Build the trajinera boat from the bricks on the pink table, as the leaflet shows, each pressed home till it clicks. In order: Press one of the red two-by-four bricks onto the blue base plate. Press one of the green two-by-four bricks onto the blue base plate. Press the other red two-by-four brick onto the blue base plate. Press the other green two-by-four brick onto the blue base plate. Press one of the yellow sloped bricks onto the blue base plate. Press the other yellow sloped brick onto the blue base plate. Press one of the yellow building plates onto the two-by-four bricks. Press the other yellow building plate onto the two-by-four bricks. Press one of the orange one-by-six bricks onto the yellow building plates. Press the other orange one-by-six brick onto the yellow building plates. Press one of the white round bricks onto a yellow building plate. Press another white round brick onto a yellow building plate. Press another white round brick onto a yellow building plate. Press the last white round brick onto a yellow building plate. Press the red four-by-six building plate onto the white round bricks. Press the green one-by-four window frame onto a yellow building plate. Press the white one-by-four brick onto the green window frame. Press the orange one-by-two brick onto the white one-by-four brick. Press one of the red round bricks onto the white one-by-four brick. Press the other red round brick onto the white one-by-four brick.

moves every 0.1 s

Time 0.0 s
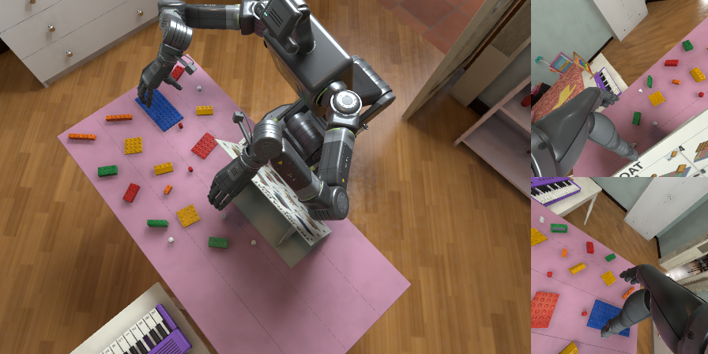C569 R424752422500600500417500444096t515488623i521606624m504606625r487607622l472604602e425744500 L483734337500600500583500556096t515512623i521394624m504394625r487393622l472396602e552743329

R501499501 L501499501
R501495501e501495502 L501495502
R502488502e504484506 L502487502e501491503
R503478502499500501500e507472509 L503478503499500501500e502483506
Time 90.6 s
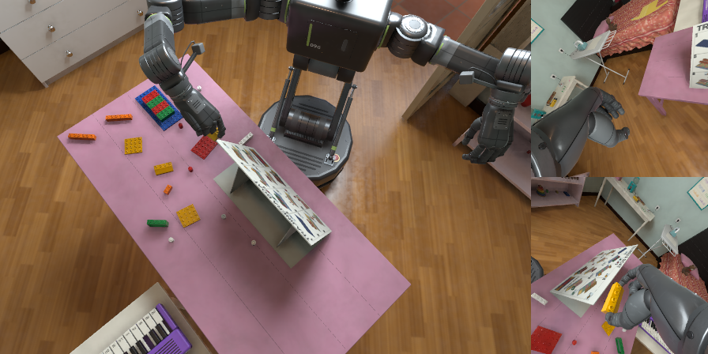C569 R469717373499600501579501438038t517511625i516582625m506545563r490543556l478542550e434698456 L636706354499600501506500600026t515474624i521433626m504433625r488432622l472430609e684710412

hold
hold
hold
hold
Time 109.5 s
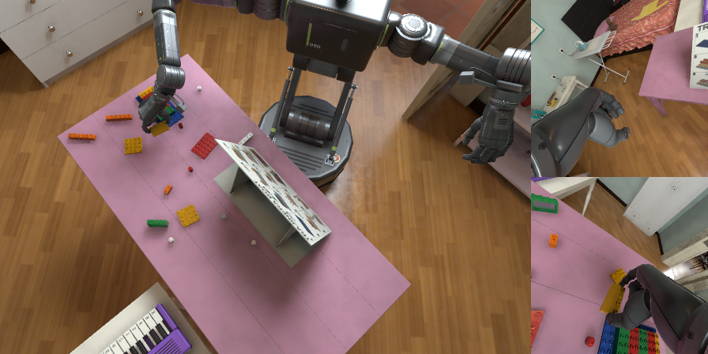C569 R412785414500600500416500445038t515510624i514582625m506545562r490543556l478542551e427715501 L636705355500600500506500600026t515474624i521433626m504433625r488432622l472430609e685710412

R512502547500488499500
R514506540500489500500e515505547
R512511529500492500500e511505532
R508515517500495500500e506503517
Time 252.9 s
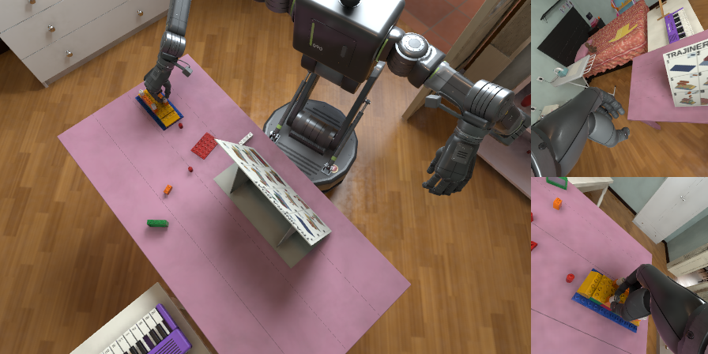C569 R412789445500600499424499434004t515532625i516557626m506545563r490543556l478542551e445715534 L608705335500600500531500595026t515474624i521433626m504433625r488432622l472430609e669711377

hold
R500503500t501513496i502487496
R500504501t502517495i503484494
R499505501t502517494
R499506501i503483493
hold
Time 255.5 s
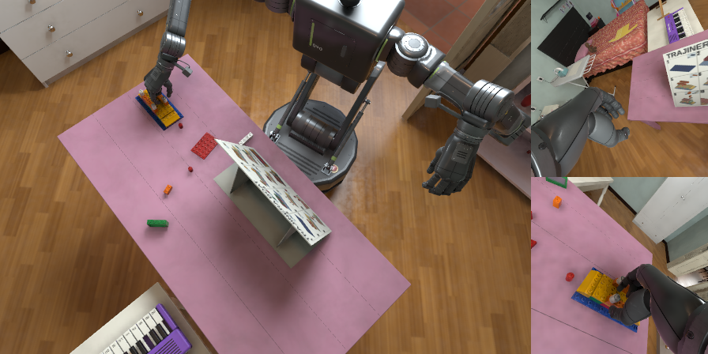C569 R412790445500600500424499434019t515523624i515571625m506544574r490540566l479540559e445716534 L607705335500600500531500595026t515474624i521433626m504433625r488432622l472430609e669711377

R501494500l500499501
R501488500
R500483500
R500481500
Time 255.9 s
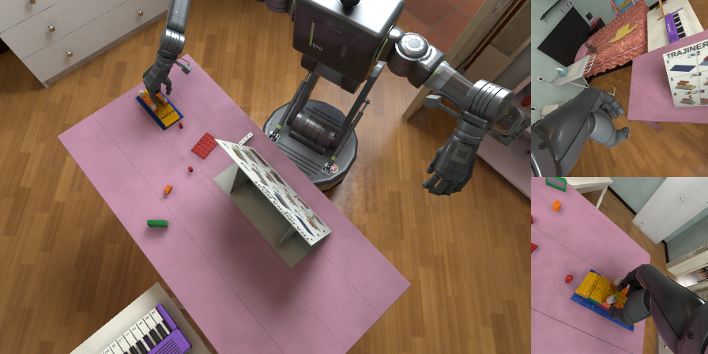C569 R412786445500600499424499435019t515523624i515571625m506544574r490540566l478539560e446715536 L607705335500600500531500595026t515474624i521433626m504433625r488432622l472430609e669711377

R500483499
R500488500
R500494500
R500497500
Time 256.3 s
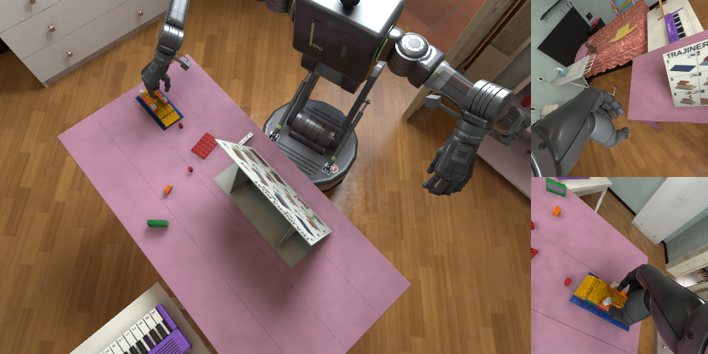C569 R412782445500600500424499434019t515523624i515571625m506544574r490540566l478539560e447715537 L607705335500600500531500595026t515474624i521433626m504433625r488432622l472430609e669711377

hold
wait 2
Rt500499500i500501500
Rt500491502i499510502
Rt500479502i500519502
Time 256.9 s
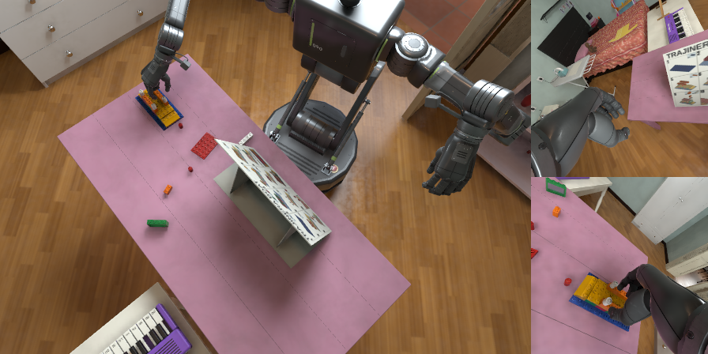C569 R412782445500600500424499434027t515518626i515577627m506544574r490540566l478539560e447715537 L607705335500600500531500595026t515474624i521433626m504433625r488432622l472430609e669711377

Rt500471500i500528499
Rt500474497i500524497
hold
hold
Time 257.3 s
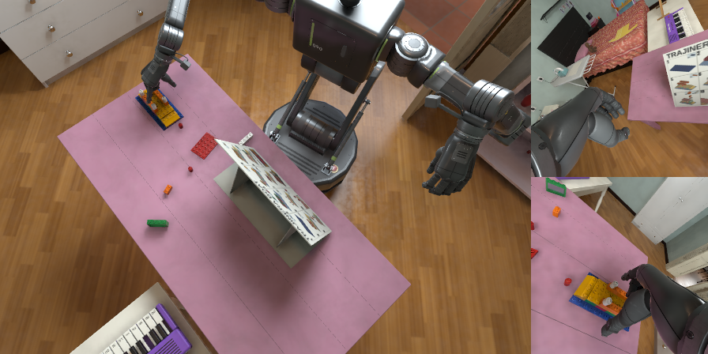C569 R412782445500600500424499434069t515489623i515603624m506544574r490540566l478539560e447715537 L607705335500600500531500595026t515474624i521433626m504433625r488432622l472430609e669711377

hold
hold
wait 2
R502495496500497500500t500505501i500499500
R504491490500493500500t500511501i500493501
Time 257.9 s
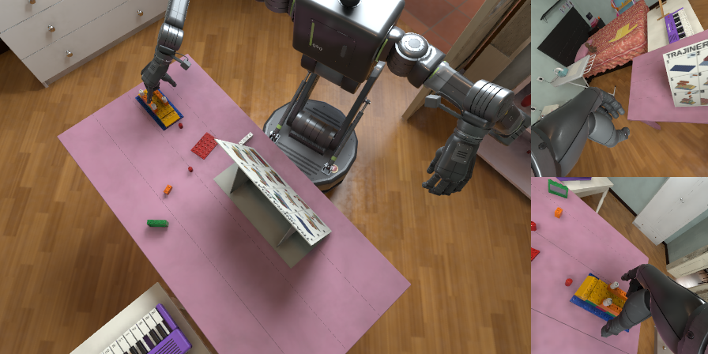C569 R412781444500600500426500433066t515491624i515601625m506544574r490540566l478539560e447715537 L607705335500600500531500595026t515474624i521433626m504433625r488432622l472430609e669711377

R508491479500485500500t500514501i500489501
R512494471501478500500t500512497i500492500
R516497466501474500500t500511491i500495498
R518498465500472500500t500511485i500494490e488496476
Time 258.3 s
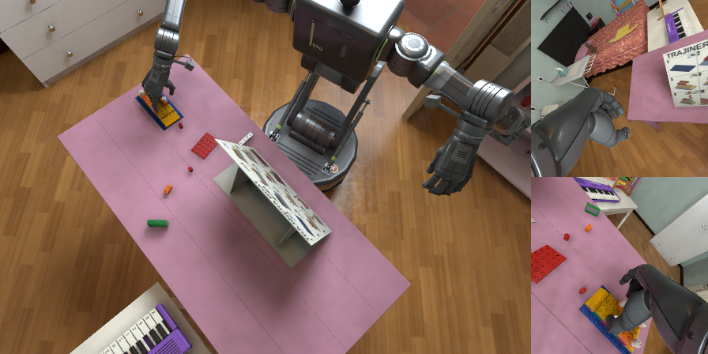C569 R417779433500600501450500414043t515508619i515589625m506544574r490540566l478539560e443714531 L607705335500600500531500595026t515474624i521433626m504433625r488432622l472430609e669711377

R520499466499472500500t500506491i500490484e489493475
R521499469499472500500t500503493i500497492
R523499471500472500500i500498493
R524499474500471500500t500504498i500499502m500500499r500500499l501500499
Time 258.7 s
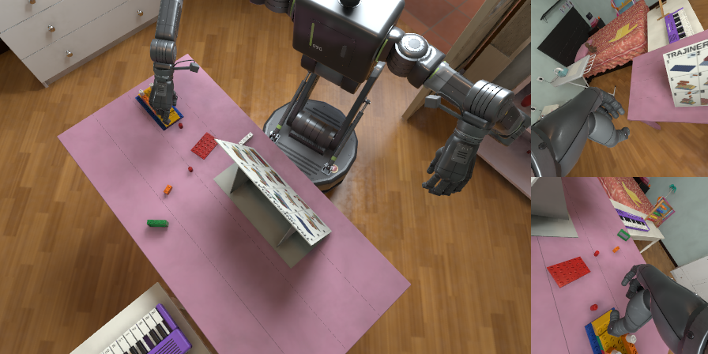C569 R426779420500600500486500401034t515514609i515581612m506544574r490540566l478539560e439712520 L607705335500600500531500595026t515474624i521433626m504433625r488432622l472430609e669711377

R525499476500471500500t500500499i500498497m499500500l501500500
R525499478500471500500
R526500480500472500500
R525500482499472500500i500500499m501500500
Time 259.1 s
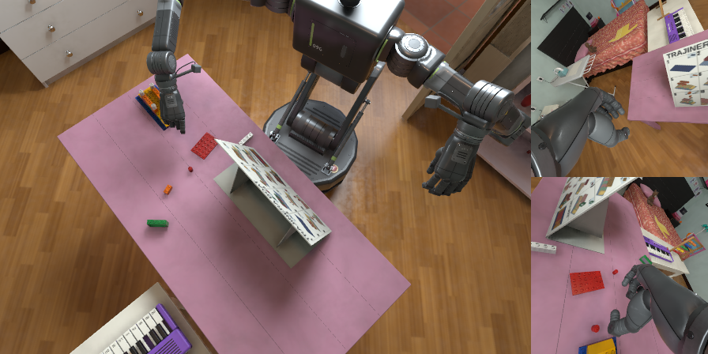C569 R436779411500600500525501403033t515514609i515580611m506544574r490540566l479539559e437712510 L607706334500600500531500595026t515474624i521433626m504433625r488432622l472430609e669711377

R525501485499471500500m501500500
R524503487500471500500
R524507489500471500500e498504471
R523511490500472500500
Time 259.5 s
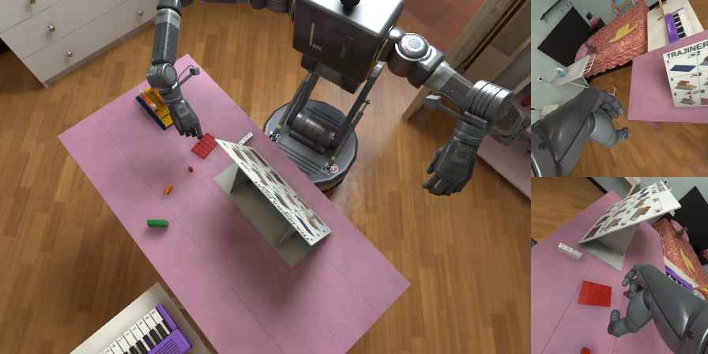C569 R446781406499600500561500421033t515514609i515580610m506544574r490540566l479539559e436714499 L607706334500600500531500595026t515474624i521433626m504433625r488432622l472430609e669711377

R520518492500473500500
R517525494500476500500
R512529497500483500500
R506528500500491500500
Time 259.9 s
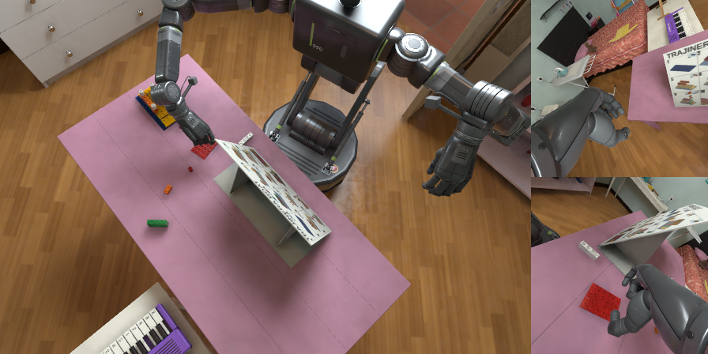C569 R452791404500600500581501441033t515514609i515580610m506544574r490540566l479539559e436719489 L607706334500600501531500595026t515474624i521433626m504433625r488432622l472430609e669711377

R502522501
R500515501
R500507501
Re500498498
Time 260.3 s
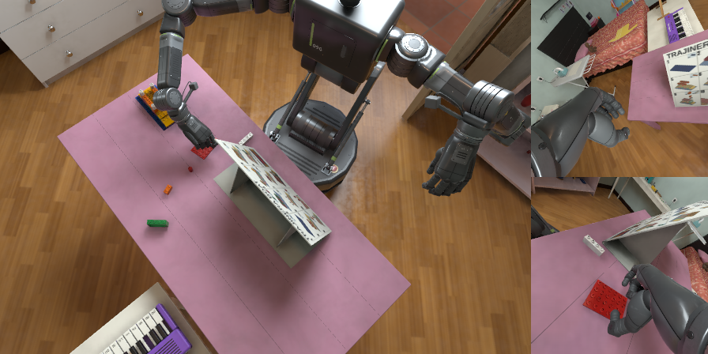C569 R452797404500600500582500442033t515514609i515580610m506544574r490540566l479539559e437723487 L607706334500600500531500595026t515474624i521433626m504433625r488432622l472430609e669711377

hold
R500499500
hold
hold
hold
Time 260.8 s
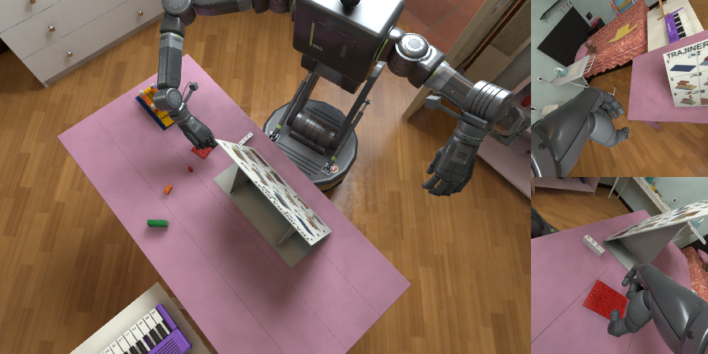C569 R452797403500600500582500442033t515514609i515580610m506544574r490540566l479539559e437722487 L607706334500600501531500595026t515474624i521433626m504433625r488432622l472430609e669711377

R499504502
R499510502
R499515502
R499516501
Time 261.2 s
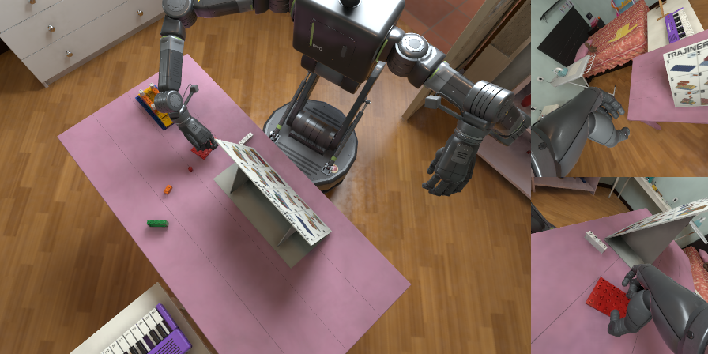C569 R452801404500600500582500442033t515514609i515580610m506544574r490540566l479539559e437724486 L607706334500600501531500595026t515474624i521433626m504433625r488432622l472430609e669711377

R499514502
R500511501
R500508501
R500505501
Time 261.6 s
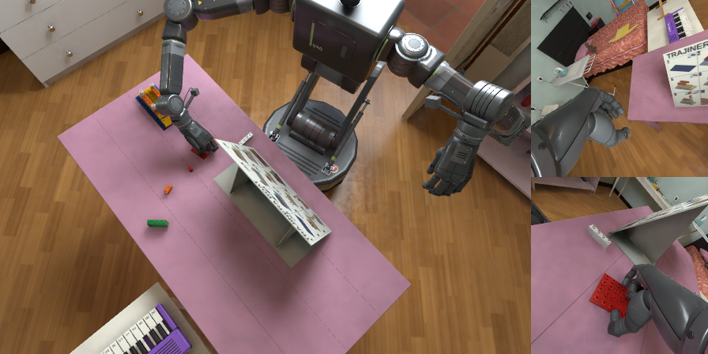C569 R451806404500600500582500442033t515514609i515580610m506544574r490540566l479539559e437727485 L607706334500600501531500595026t515474624i521433626m504433625r488432622l472430609e669711377

R500503501
hold
hold
R500502501t501503498i501498498
R500503501t501506498i501495498
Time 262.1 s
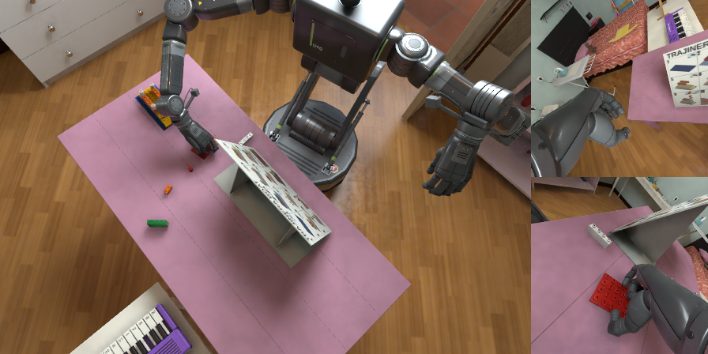C569 R452806404500600500582500442031t516515608i516579608m506544574r490540566l479539559e438727485 L608706334500600501531500595026t515474624i521433626m504433625r488432622l472430609e669711377

R500504501
Rt500501500i500499500
R500503501t500504500i500496500m500500498r500501498l500501499
Rt500506499i500493499m500500497r500500497l500500497
Rt500507499m500500497r500500497
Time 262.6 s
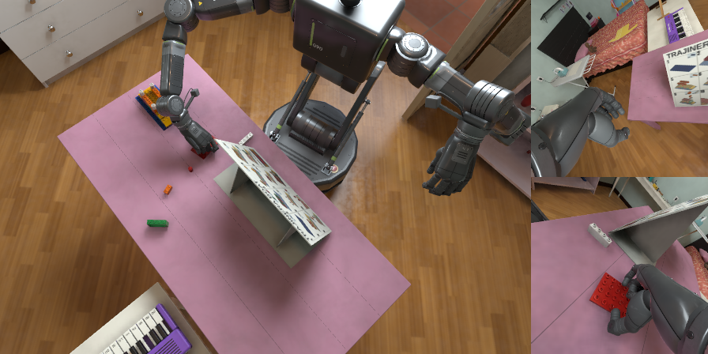C569 R451807404500600500582500442030t516516607i516579608m506544573r490540564l479539558e438728485 L608706334500600500531500595026t515474624i521433626m504433625r488432622l472430609e669711377

Rm500500497r500500497l501500497
R500503501i501493499m500500497r500500497
Rm500500497r500500497l501501498
R500503501500500500500m500500497r500500497l500500498
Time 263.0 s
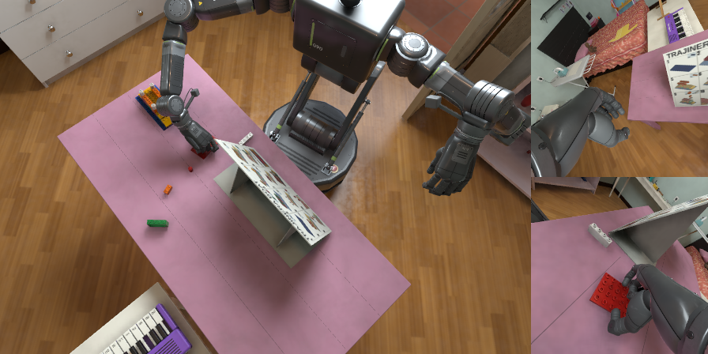C569 R451807404500600500582500442030t516516607i516578608m506544569r490540561l479539555e438728485 L608706334500600500531500595026t515474624i521433626m504433625r488432622l472430609e669711377

hold
Rm500500497r500501497l500500498
hold
R500502501m500500497l500501498
R500500501
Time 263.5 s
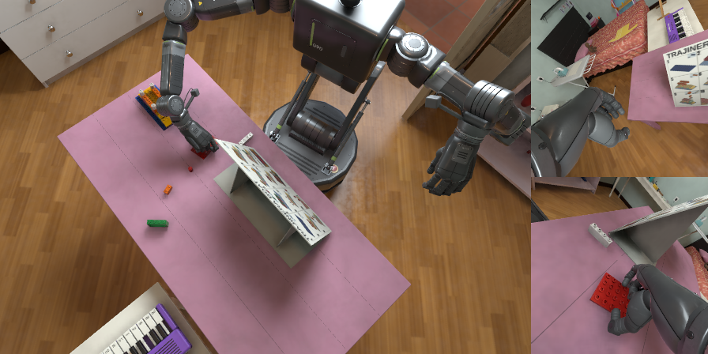C569 R451807404500600500582500443030t516516607i516578608m507544565r490541557l479540552e438728485 L608706334500600500531500595026t515474624i521433626m504433625r488432622l472430609e669711377

R500497501t501507499i501494499m500501498r499501499l500501499
R500493501
R500489500
R500483501r500502499l500501500e498490502
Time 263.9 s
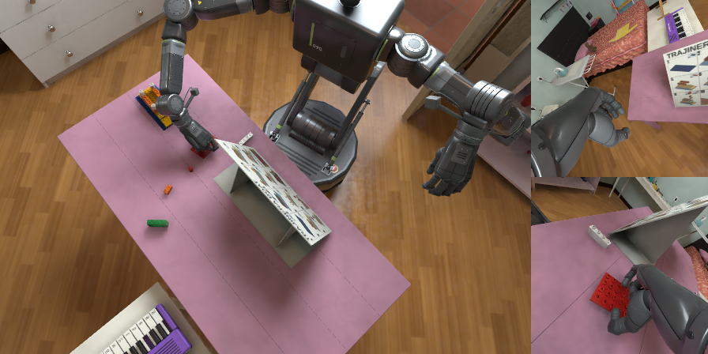C569 R451805404500600500582500442030t516516608i516578608m506545563r490542556l478541551e437727486 L607706334500600501531500595026t515474624i521433626m504433625r488432622l472430609e669711377

R500476501e497486503
R500477501
R500486501
hold
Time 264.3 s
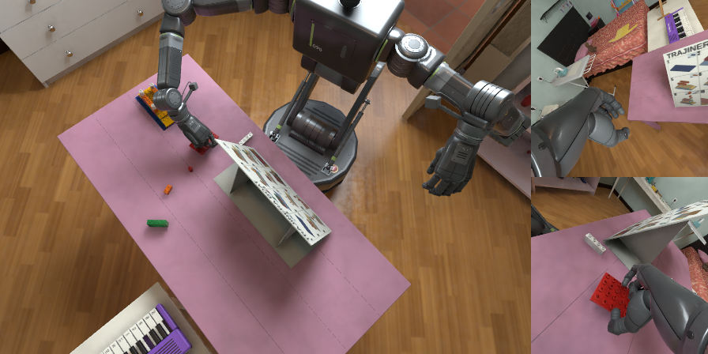C569 R451797404499600500582500442030t516516608i516578608m506545563r490543556l478542551e436722487 L607706334500600500531500595026t515474624i521433626m504433625r488432622l472430609e669711377

hold
hold
R500492501
R499483501500502499500
R493470502500508499500
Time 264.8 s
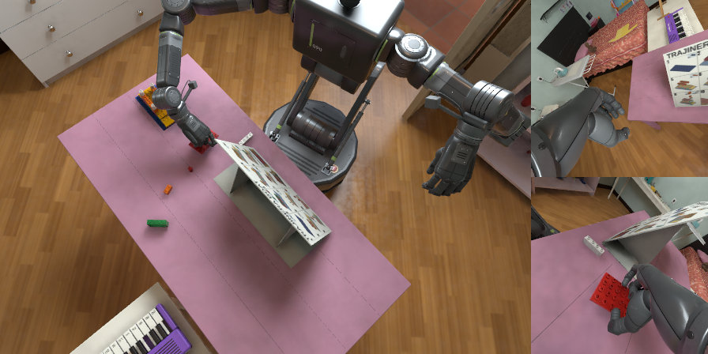C569 R451794404500600500581500442030t516516608i516578608m506545563r490543556l478542551e436721488 L607706334500600501531500595026t515474624i521433626m504433625r488432622l472430609e669711377

R486463505500515500500
R479467508500521500500e498482525
R475476510500526500500
R472486512500528500500
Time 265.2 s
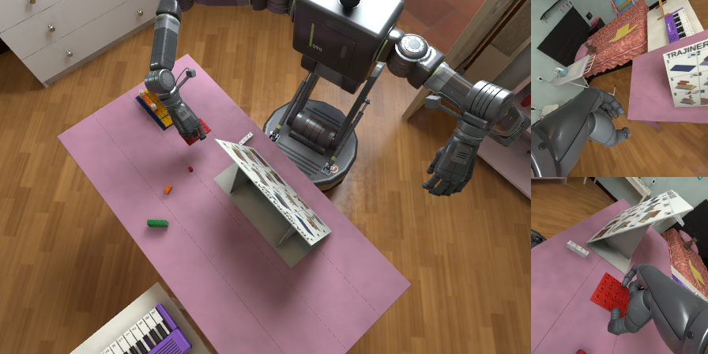C569 R444782407500600500563500422030t516516608i516578608m506545563r490543556l478542551e436715497 L607706334500600501531500595026t515474624i521433626m504433625r488432622l472430609e669711376

R470491513500529500500
R470495516500528500500
R469497518499528500500
R469499521500528500500
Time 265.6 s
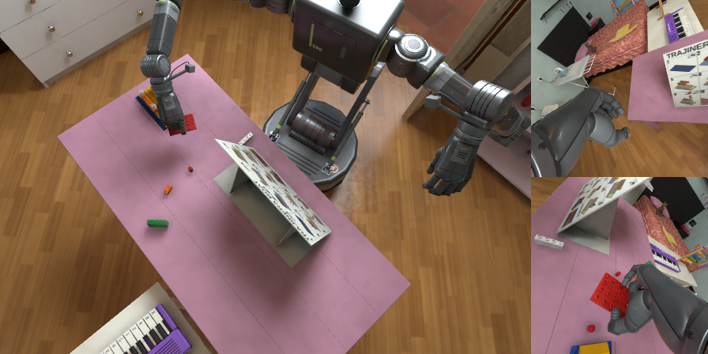C569 R432780412500600500528500404030t516516608i516578608m506545563r490543556l478542551e437714508 L607706334500600500531500595026t515474624i521433626m504433625r488432622l472430609e669711376

R469499523500529500500e505495525
R470499525500529500500
R470499527500529500500
R471500530500528500500
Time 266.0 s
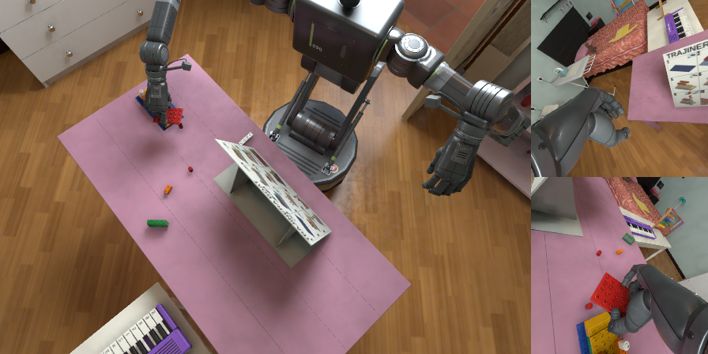C569 R419780422501600500489500401030t516516608i516578608m506545563r490543556l478542551e439713519 L607706334500600500531500595026t515474624i521433626m504433625r488432622l472430609e669711377

R472499532500528501500
R473499535500529501500
R475499536500529500500
R477500537500527500500
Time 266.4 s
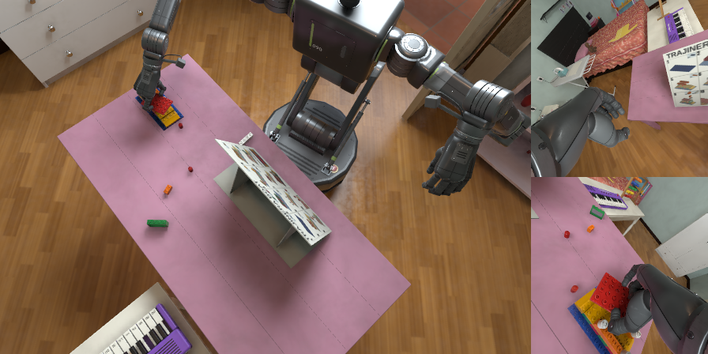C569 R408780435500600499452499413030t516516608i516578608m506545563r490543556l478542551e443714530 L607705335500600500531500595026t515474624i521433626m504433625r488432622l472430609e669711377

R480502536500525500500
R485506530500521500500
R490511522500515500500
R495513512501508500500
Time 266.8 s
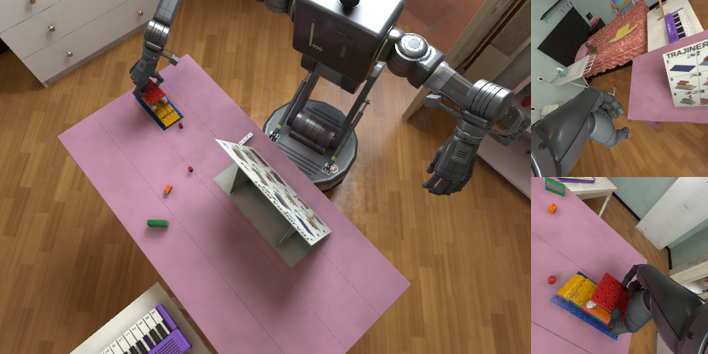C569 R402783448500600499428499430030t516516608i516578608m506545563r490543556l478542551e447716537 L607705335500600500531500595026t515474624i521433626m504433625r488432622l472430609e669711377

R498511504
R500506500
R500503499
R500501500
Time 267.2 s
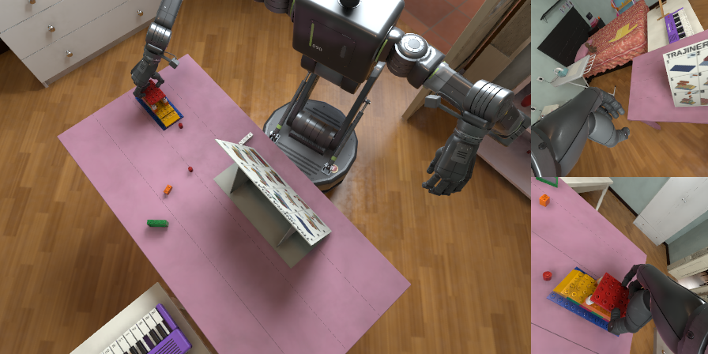C569 R401786449500600500427500432030t516516608i516578608m506545563r490543556l478542551e446716536 L607705335500600500531500595026t515474624i521433626m504433625r488432622l472430609e669711377

hold
hold
R500501500
R500504499
R500505499
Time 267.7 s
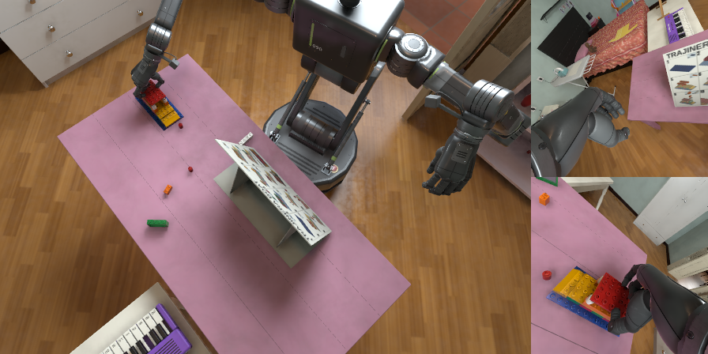C569 R401787449500600500427500432030t516516608i516578608m506545563r490543556l478542551e446716536 L607705335500600500531500595026t515474624i521433626m504433625r488432622l472430609e669711377

R501503499t502507498i500494498
R501502500
R501502500
hold
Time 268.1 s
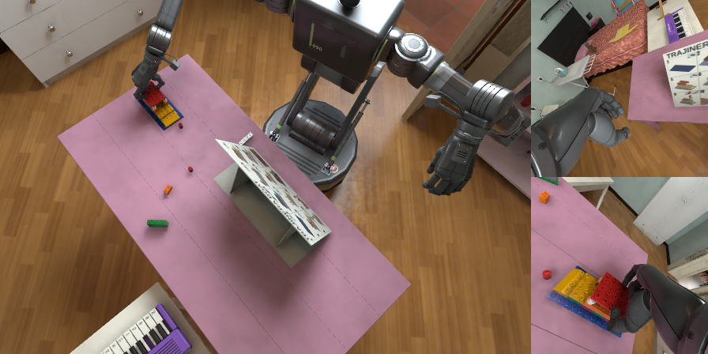C569 R401788449500600500427500432030t517517607i516579608m506545563r490543556l478542551e446716536 L607705335500600500531500595026t515474624i521433626m504433625r488432622l472430609e669711377

hold
hold
R500501501500499500500
R500501501500498500500
hold
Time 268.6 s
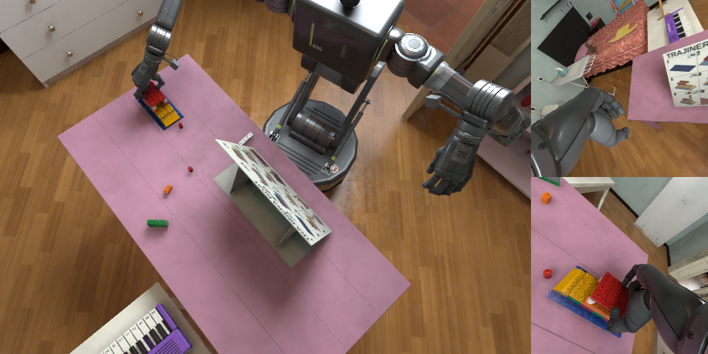C569 R401788449500600499428499431029t518517607i516579608m506545563r490543556l478542551e446716536 L607705335500600500531500595026t515474624i521433626m504433625r488432622l472430609e669711377

hold
R500503501t499505499
R500505500
R500508501
R500511501
R500512502
